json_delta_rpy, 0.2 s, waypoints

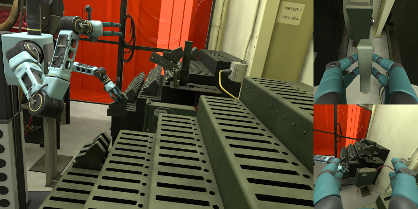R 404 -146 696, 56 83 -7, 82 -53 24, 112, tips 19 -66 131, 19 66 131, -19 66 131, -19 -66 131. L 496 353 228, 62 -14 -77, -21 -98 1, 21, tips 18 17 130, 19 -20 131, -19 -19 131, -19 18 130. Base. Camera 426 -1294 742, 20 93 -31, 98 -17 11

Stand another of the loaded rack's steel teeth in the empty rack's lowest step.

{"right": {"position": {"x": -1.5, "y": -1.3, "z": 0.4}, "rotation": {"roll": 0.1, "pitch": -0.1, "yaw": 0.0}}, "left": {"position": {"x": -2.1, "y": -0.4, "z": 8.2}, "rotation": {"roll": 0.1, "pitch": 0.2, "yaw": -0.2}, "grip": 0.06, "thumb": {"thumb_x": -0.2, "thumb_y": -29.4, "thumb_z": -16.1}, "index": {"index_x": 0.0, "index_y": 42.7, "index_z": -27.5}, "middle": {"middle_x": 0.0, "middle_y": 42.5, "middle_z": -28.8}, "ring": {"ring_x": 0.0, "ring_y": -40.4, "ring_z": -27.7}}, "base": {"forward": -35.0, "left": -122.9, "turn_left": 0.0}}
